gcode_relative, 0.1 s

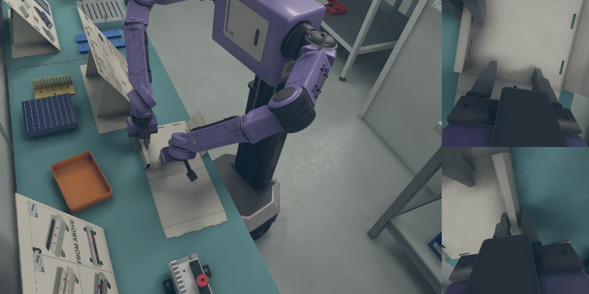R 523 -12 877, 7 -3 -100, 95 -29 8, 23. L 463 91 870, -13 -49 -86, -97 25 0, 66. Base. Camera 877 742 1820, -46 -47 -75, -78 61 10

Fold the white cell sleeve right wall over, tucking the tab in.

T1 G91 G1 X0.3 Y-0.3 Z-0.6 A0.2 B0.6 C0.5 S23.4
T2 G91 G1 X0.0 Y0.0 Z0.0 A0.0 B0.0 C0.0 S66.0
